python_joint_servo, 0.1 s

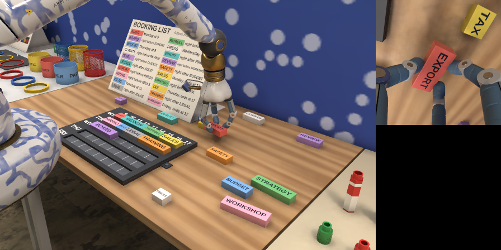R joints 12 60 -2 72 4 41 -7, 653 -138 50, 13 -2 -99, 98 -15 13, 33, tips 0 -30 147, 18 12 148, -19 12 147. Torso joints 565. Base. Camera -108 -722 514, 66 61 -44, 68 -73 1
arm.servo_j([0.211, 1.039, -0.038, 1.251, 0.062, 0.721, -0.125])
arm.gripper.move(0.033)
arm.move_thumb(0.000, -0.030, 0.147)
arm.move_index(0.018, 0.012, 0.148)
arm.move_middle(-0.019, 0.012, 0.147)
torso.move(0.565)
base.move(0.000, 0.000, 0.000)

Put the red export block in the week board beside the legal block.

arm.servo_j([0.191, 0.937, -0.038, 1.371, 0.055, 0.715, -0.122])
arm.gripper.move(0.018)
arm.move_thumb(0.000, -0.019, 0.143)
arm.move_index(0.016, 0.005, 0.146)
arm.move_middle(-0.016, 0.004, 0.145)
